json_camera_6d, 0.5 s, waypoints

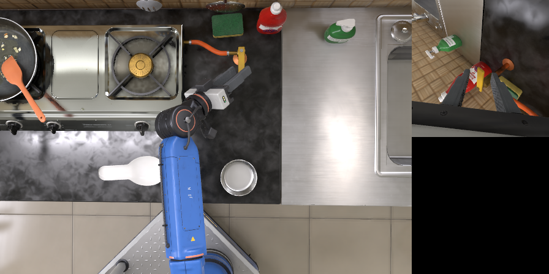R 95 -187 1272, 62 -56 55, -70 -8 71, 46. Camera 2260, -4 0 -100
{"arm": {"position": [0.095, -0.187, 1.272], "rotation": [0.352, 0.825, 0.442, -0.702, -0.080, 0.708], "gripper": 0.046}}

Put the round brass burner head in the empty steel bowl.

{"arm": {"position": [0.020, -0.166, 1.232], "rotation": [0.299, 0.805, 0.512, -0.801, -0.079, 0.593], "gripper": 0.096}}
